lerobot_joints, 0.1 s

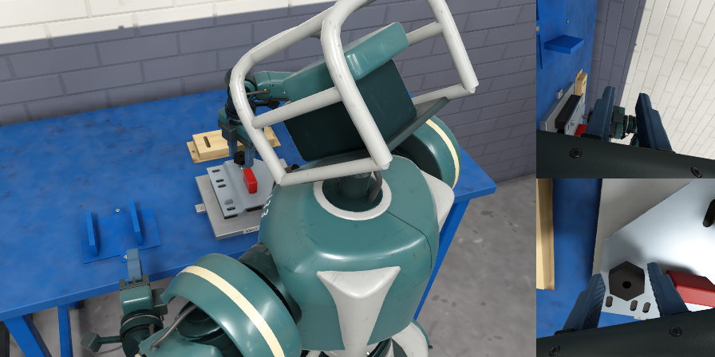R joints 68 50 -70 105 -103 96 -33, 452 -233 95, 0 -1 -100, -100 9 0, 48. L joints 63 79 -121 144 -78 -51 -146, 345 159 163, 83 -55 1, -1 0 100, 24. Torso joints 423. Base. Camera -186 436 920, 46 -55 -70, -75 -66 3
{"right_j1.pos": 68.1, "right_j2.pos": 49.9, "right_j3.pos": -70.1, "right_j4.pos": 104.7, "right_j5.pos": -103.1, "right_j6.pos": 96.5, "right_j7.pos": -33.1, "right_grip.pos": 43, "left_j1.pos": 62.6, "left_j2.pos": 79.4, "left_j3.pos": -121.1, "left_j4.pos": 143.6, "left_j5.pos": -78.0, "left_j6.pos": -51.2, "left_j7.pos": -146.1, "left_grip.pos": 22, "t1.pos": 423.4, "forward.pos": 0.0, "left.pos": 0.0, "turn_left.pos": 0.0}

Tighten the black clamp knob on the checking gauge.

{"right_j1.pos": 69.2, "right_j2.pos": 50.3, "right_j3.pos": -71.4, "right_j4.pos": 104.7, "right_j5.pos": -102.1, "right_j6.pos": 95.5, "right_j7.pos": -61.5, "right_grip.pos": 43, "left_j1.pos": 62.6, "left_j2.pos": 79.4, "left_j3.pos": -121.1, "left_j4.pos": 143.6, "left_j5.pos": -78.0, "left_j6.pos": -51.3, "left_j7.pos": -146.2, "left_grip.pos": 22, "t1.pos": 423.4, "forward.pos": -0.1, "left.pos": 0.0, "turn_left.pos": 0.0}
